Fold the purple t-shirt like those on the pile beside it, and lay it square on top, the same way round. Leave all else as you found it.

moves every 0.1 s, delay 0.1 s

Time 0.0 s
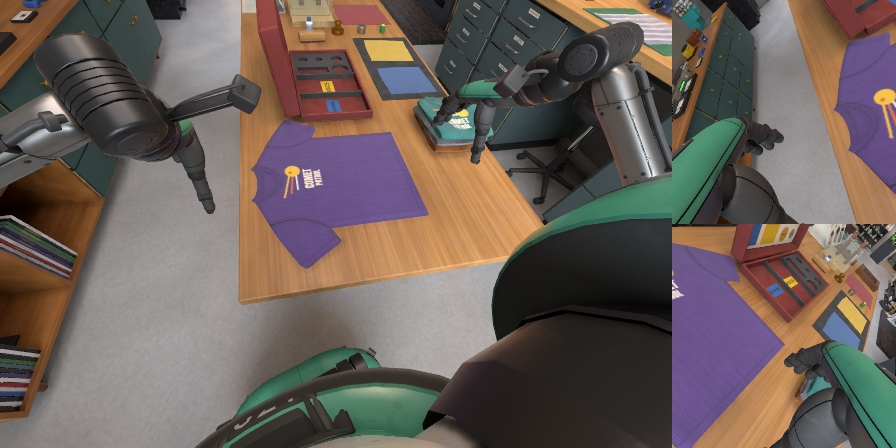C557 R567580354500600500457500590096t515488623i521606624m504606625r487607622l472604602e613571269 L455579321501600500543500410096t515512623i521394624m504394625r487393622l472396602e398550248 E475550

hold
B499496496
B497488484
B495477470
B493467458
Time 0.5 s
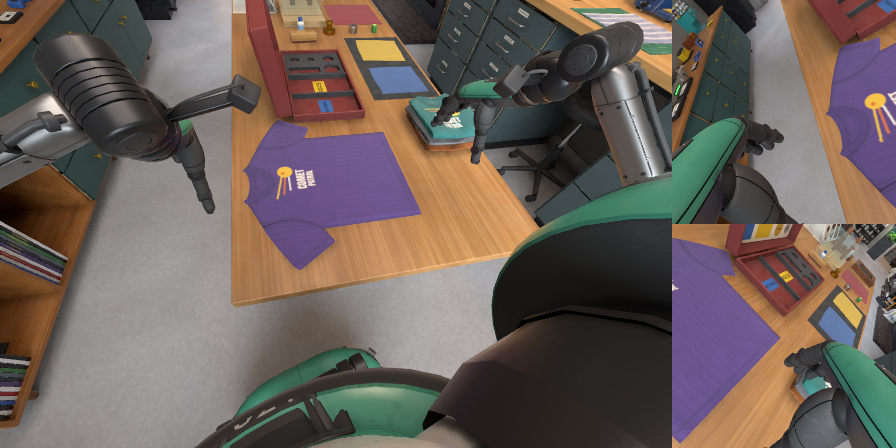C557 R567580354501600500457500590096t515488623i521606624m504606625r487607622l472604602e612571270 L456579321501600500543500410096t515512623i521394624m504394625r487393622l472396602e398550247 E475550

B491461451
B490461449
B491464452
B492470461
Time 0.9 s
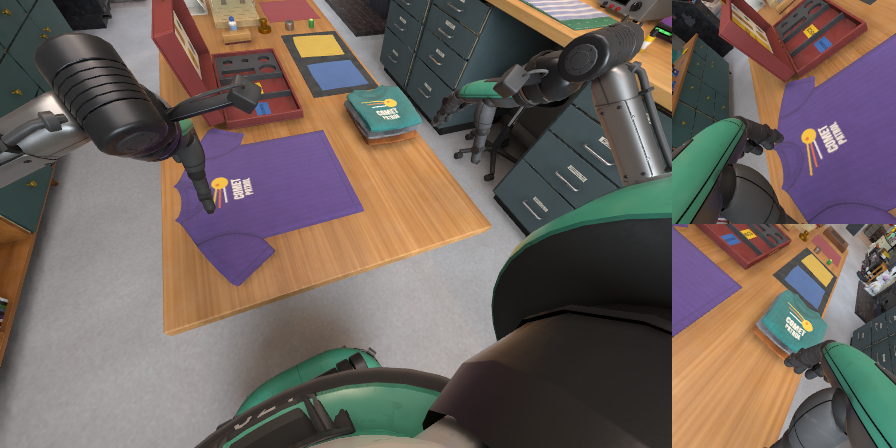C557 R566580354500600499457500590096t515488623i521606624m504606625r487607622l472604602e609571269 L455579321500600500543500410096t515512623i521394624m504394625r487393622l472396602e395550245 E475550

B495479474
B498491488
hold
hold
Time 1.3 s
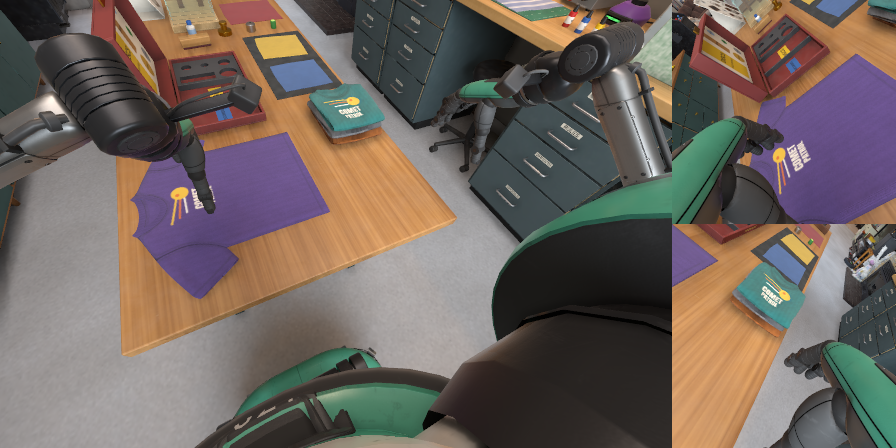C557 R566580354499600500457500590096t515488623i521606624m504606625r487607622l472604602e611571268 L455579321500600500543500410096t515512623i521394624m504394625r487393622l472396602e397550248 E475550

hold
hold
hold
hold
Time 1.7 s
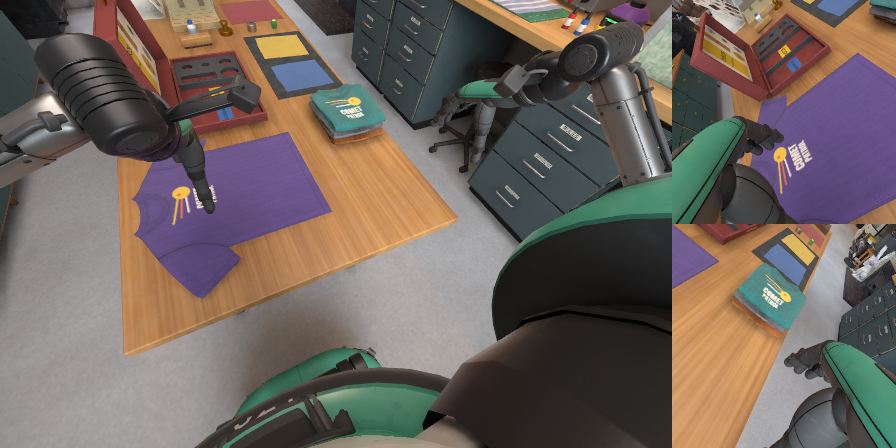C557 R566580354500600500457500590096t515488623i521606624m504606625r487607622l472604602e612571269 L455579321500600500543500410096t515512623i521394624m504394625r487393622l472396602e398550248 E475550

hold
R495500501t500502501i500498501m500497500r500497500l500498501 L496500501t500498501i500502501m500503500r500503500l500502501
R491501502t500506502i500497501m500498500r500494500l500496502 L494501503t500494502i500503501m500502500r500506500l500504502
R484502504t500520504i500490503m500495501 L490502506t500480504i500510503m500506501
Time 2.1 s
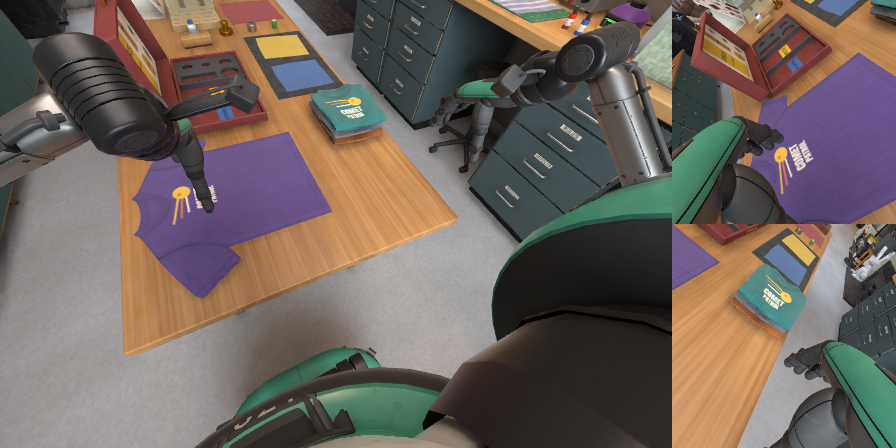C557 R565580355500600500457500590096t515489623i521605625m504605625r488605622l472603603e613571269 L454579321500600500543500410096t515511623i521395625m504395625r488395622l472397603e398550248 E475550

R476503507t500502501i500497501m500496500l500499501 L486503508t500498501i500503501m500504500l500501501
R469504509t500502500i500496500m500496500r500495500l500496502 L481504510t500498499i500504500m500505500r500505500l500504502
R464505511t500496498i500497499m500494499r500495500l500495503 L477506512t500504498i500503499m500504499r500505500l500505503
R459506512i500494499r500495500l501494503 L474507513t500500499i500506499m500504500r500505500l500506503
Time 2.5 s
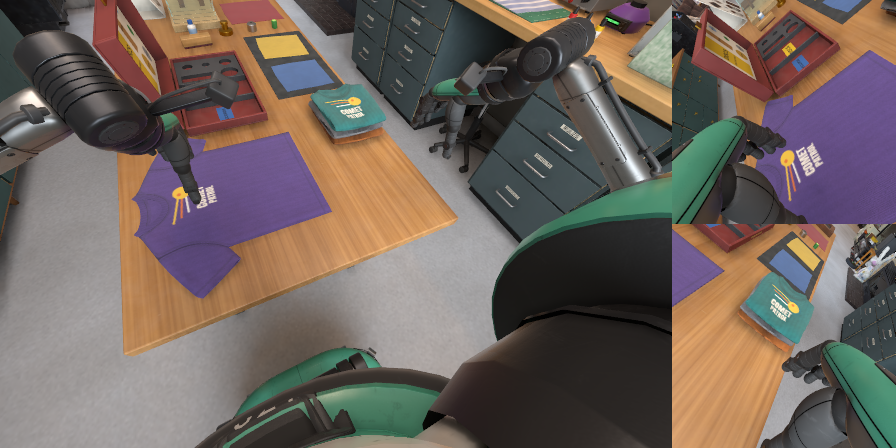C557 R554582358500600499457501590087t515497625i521597627m504600625r488598622l472599605e613567275 L447581325500600500543500410086t515503625i521403627m504401625r488401622l472401605e396550246 E475550

R457506513500501500500t500503499i500495498m500495500r500495500l500499501 L473507514t500497499i500505498m500505500r500505500l501506502
R456507514t500504500i500500499m500494500r500495500l500498501e487486535 L471507516t500495500i500501499m500505500r500505500l501502501
R455509515501501501500t500507500i500496500r500495500l500496502e475505533 L471508516t500493500i500504500m500505500r500505500l500503501
R453509516501501501500i500494500m500495500r500495500l500495502 L471509516t500494500i500506500m500505500r500505500l500504501
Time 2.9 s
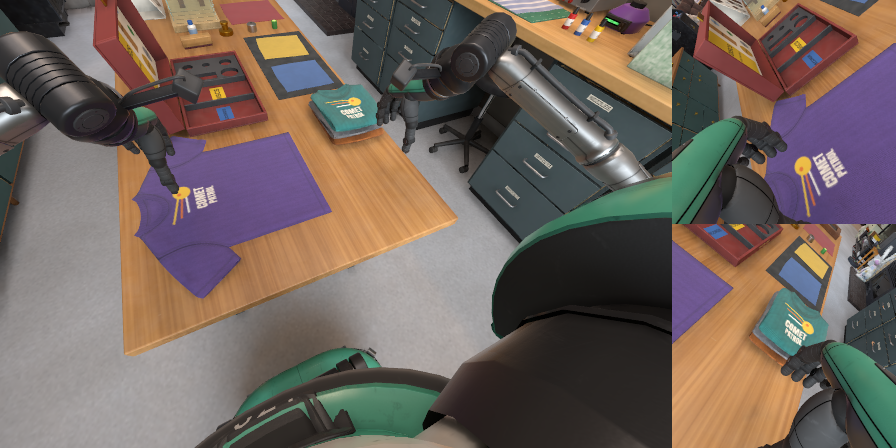C557 R534585364501600499457501590078t515500624i521593625m504593625r488592622l472595607e611559290 L435584332501600500543499410077t515499624i521408625m504407625r488408621l473406608e394550242 E475550

R453509515t500506500i500495500m500495500r500495500 L472509516t500495500i500505500m500505500r500505500l500508502
R454509514t500504500i500495500m500495500r500495500l500495501 L473509515t500495500i500505500m500505500r500505500l500506501
R456510513t500507500i500495500m500495500r500495500l500495500 L475510513t500495500i500505500m500507500r500505500l500506500e499498499
R461509513501500500500t500504500i500495500m500495500r500495500l500496500 L479509512t500495500i500505500m500505500r500505500l500504500
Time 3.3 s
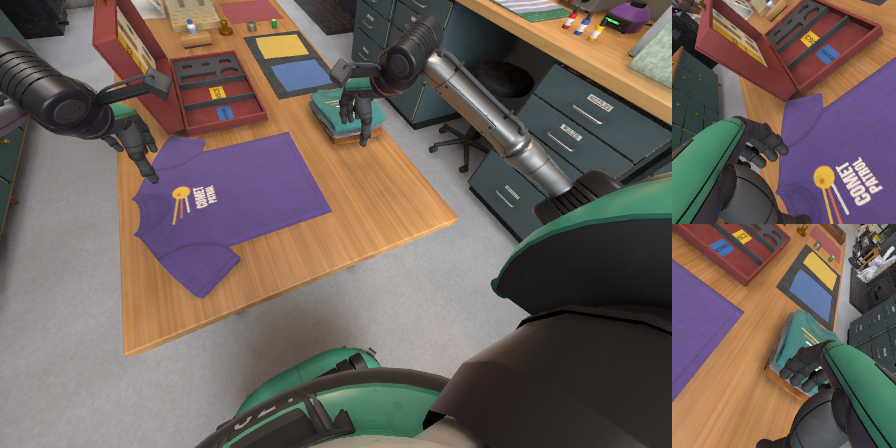C557 R514589370500600499458501591065t515506624i521586625m504587625r488586622l472588609e594567302 L423589338501600499543499410064t515493624i521414625m504413625r488414621l473415609e394551241 E475550

R467509512t500504500i500495500m500495500r500495500l500496500 L482509511501501501500t500496500i500505500m500505500r500505500
R471512511t500504500i500496500m500495500r500496500l500496500 L485512510t500496500m500505500r500504500l500501500
R473514511t500504500 L487514509500500500500t500490500i500505500m500503500
R474516511t500508500i500496500 L488516509t501479497i500510499m500505499
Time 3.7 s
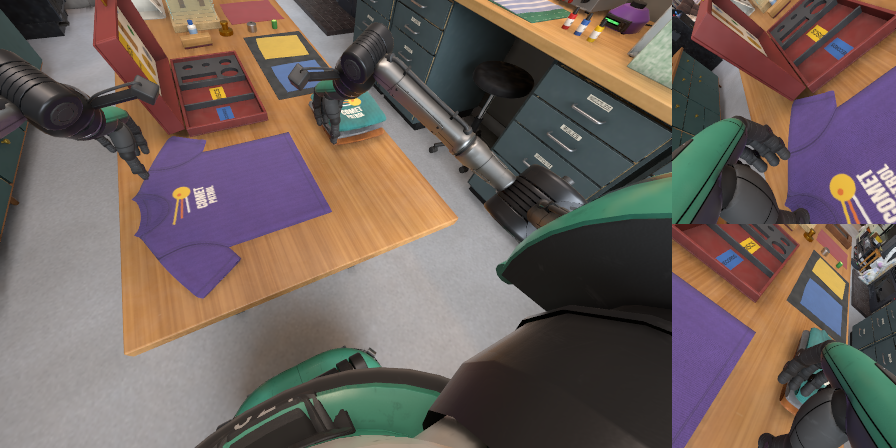C557 R500593375501600499458501591054t515512624i521580625m504581625r488580622l472582609e580572308 L415593344500600500542500409053t515488624i521420625m504420625r488419621l473418609e394551241 E475550

R474518511t500501500i500499500 L487518509t500499500i500501500m500501500
R475520511i500501500 L487520508t500506500i500497500
R476522511t500498500 L488521508t499511501
R478522510i500501500 L489521508
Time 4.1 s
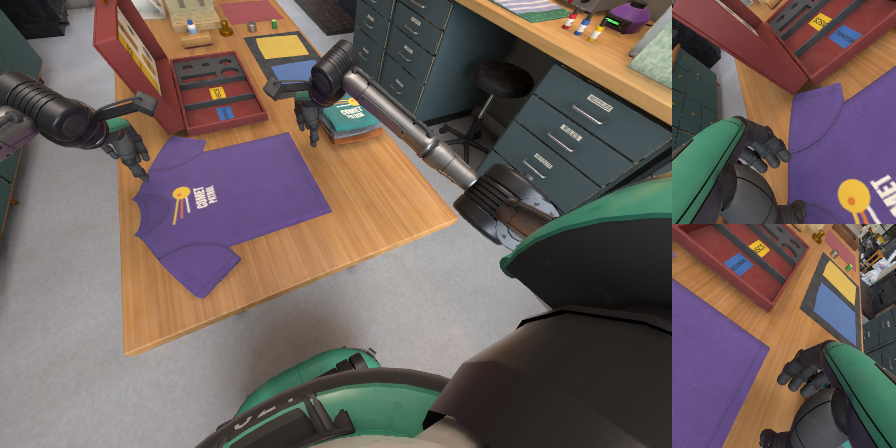C557 R489601380501600499457501591050t515515624i521579625m504580625r488580622l472582609e569574310 L410602347501600499542499409046t515483624i521422625m504421625r488420622l473418609e396553243 E475550

R480520510 L490519507
R483517509 L492517506
R486515506 L494514505
R491511504 L495510503
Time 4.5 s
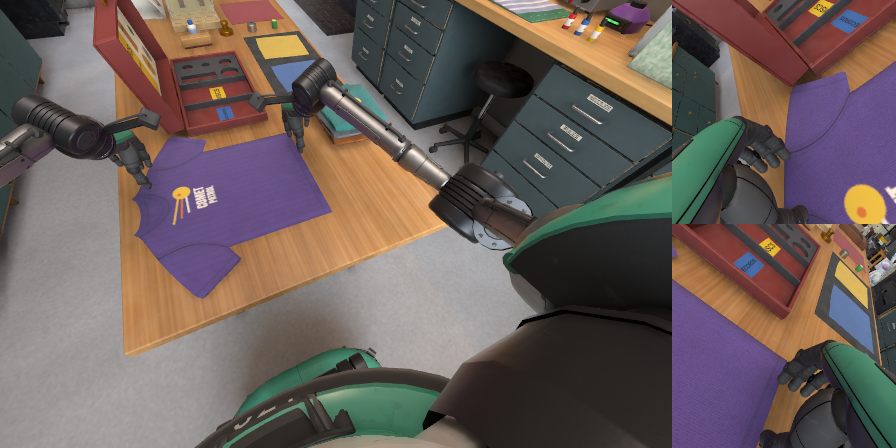C557 R480610384501600499457501590050t515514624i521579625m504580625r488580622l472582609e559575311 L406610350501600499542499409049t515485624i521421625m504421625r488420622l473418609e398556244 E475550

R494507503 L497506502
R497503501 L499503501
hold
hold
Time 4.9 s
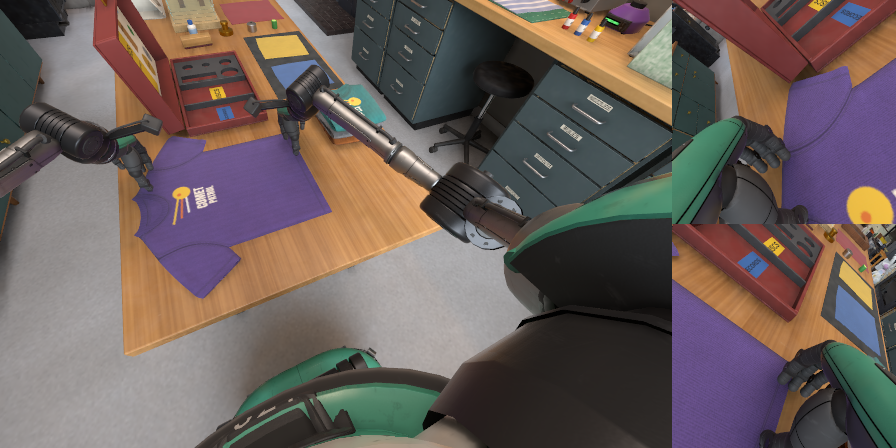C557 R478613385500600500457500590050t515514624i521579625m504580625r488580622l472582609e556575311 L405613351500600500542500409049t515485624i521421625m504421625r488420622l473418609e399557245 E475550

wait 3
R501500500500501500500
L501499500
hold
hold
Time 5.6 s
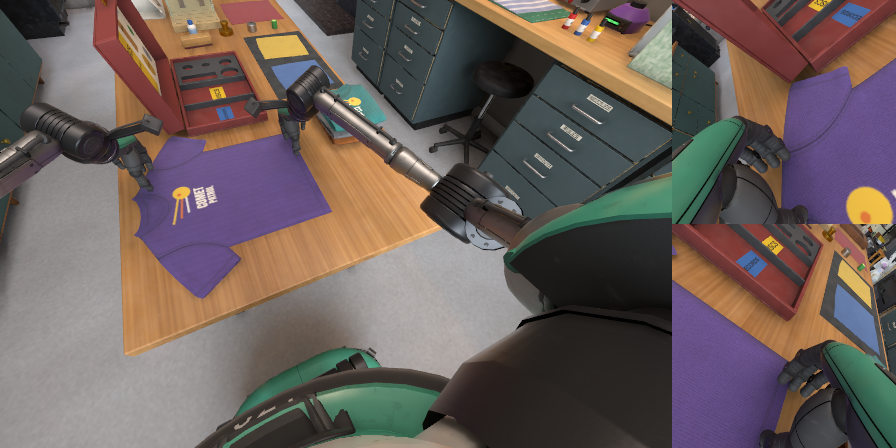C557 R478613385500600500458500591050t515514624i521579625m504580625r488580622l472582609e556575311 L405613351500600500542500409049t515485624i521421625m504421625r488420622l473418609e399557245 E475550

hold
R500501500 L500501499
R499502500 L500503499
R498505500 L500505500
R498507500 L501507501
R498508500 L501508500e500500501
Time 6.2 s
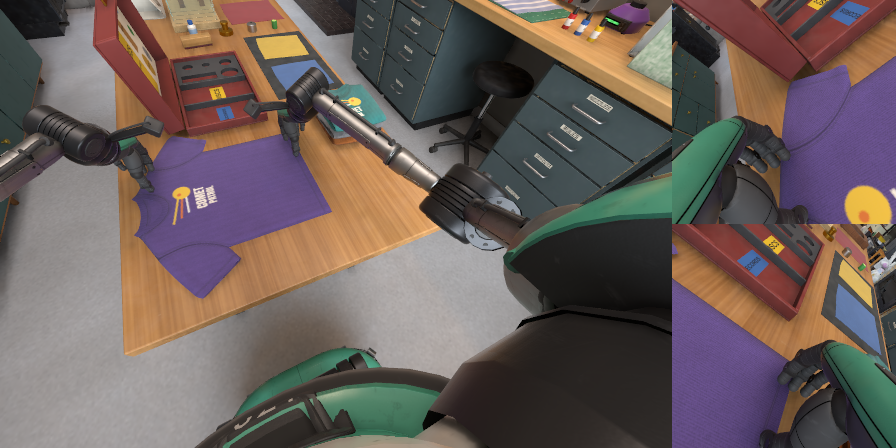C557 R477614386500600500458500591050t515514624i521579625m504580625r488580622l472582609e555575311 L405614351500600500542500409049t515485624i521421625m504421625r488420622l473418609e399558245 E475550

R498507501 L501508500
R498507500 L500505500
R499508500 L500504500
Rm500501501 L500503501
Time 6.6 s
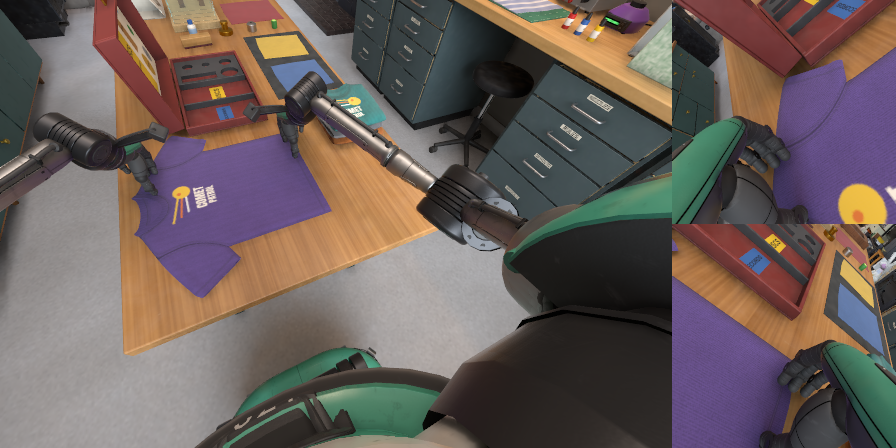C557 R477615386500600500458500591051t514513624i521578625m504579625r488580622l472582609e554576311 L405617352500600500542500409049t515485624i521421625m504421625r488420622l473418609e400558246 E475550

Rt501502500i501502500
hold
Rt502503500m500502501 Lm500499500
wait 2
R500506499t502503500i500502501 L500503500500500501500
R500503499t502504500i500500501m500500501r500498500l500498500 L500503500501500501500t501499500i500501500m500501500r500502500l500502500
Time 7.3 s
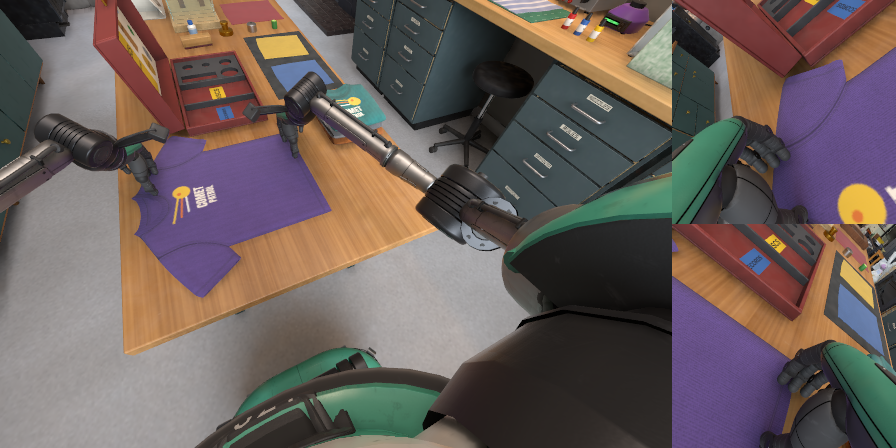C557 R476615386500600501458500591051t514513624i521579625m504578625r488580622l472582609e554576311 L405617352500600500542500409050t515485624i521421625m504421625r488420622l473418609e400558246 E475550

R499502500t501507499i500497500m500499500r500494500l500494500 Lt501494500i500503500r500506500l500506500
Rt501516498i500491499m500495499r500493500l500494500 Lt501485498i500507499m500504499
Rt501520496i500488498m500493499r500494500l500495500 Lt502477496i500511499m500506499
Rt500513498i500491499r500496500l500496500 Lt502481497r500503500l500503500
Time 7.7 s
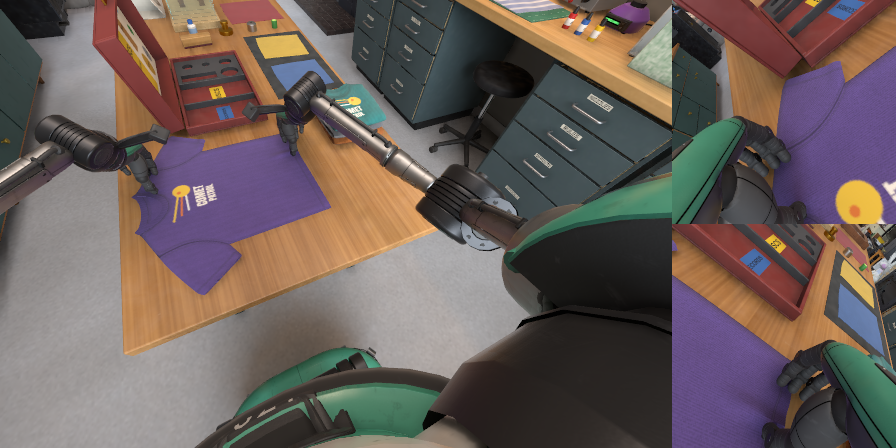C557 R476615386500600500458500591036t516524623i521574625m504576625r488574622l472576609e554575311 L405617352500600501542501409038t515478623i521425625m504423625r488425622l473424609e400558245 E475550

Rt500504500m500495500r500495500l500495500 Lt501490499i500507500m500505500r500505500l500504500
Rt499497501r500494500l500494500 Lt500500501m500504500r500507500l500506500
Rt499496501m500497500r500495500l500495500 Lt499503501i500502500r500506500l500506500
Rt500496501m500499500r500498500l500498500 Lt499505501i500499500r500502500l500503500
